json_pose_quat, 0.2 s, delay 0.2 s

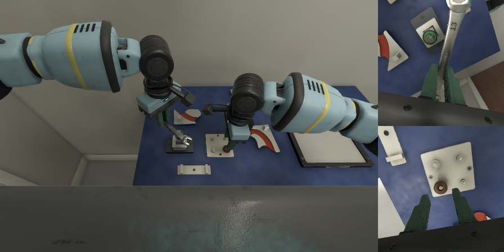R 401 -132 73, -1 1 -100, 100 0 -1, 37. L 429 80 141, -4 4 -100, -73 68 6, 12. Base. Head 0 54. Camera 114 0 551, 59 0 -81, 0 -100 0
{"right": {"position": [0.401, -0.132, 0.073], "rotation": [0.005, -0.706, -0.708, -0.002], "gripper": 0.037}, "left": {"position": [0.429, 0.080, 0.141], "rotation": [0.009, 0.401, -0.915, -0.027], "gripper": 0.012}, "base": [0.000, 0.000, 0.000], "head": [0.000, 0.944]}

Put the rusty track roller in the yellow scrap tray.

{"right": {"position": [0.401, -0.133, 0.059], "rotation": [0.001, -0.707, -0.708, 0.001]}, "left": {"position": [0.400, 0.088, 0.137], "rotation": [0.014, 0.507, -0.861, -0.027], "gripper": 0.000}, "head": [0.000, 0.943]}
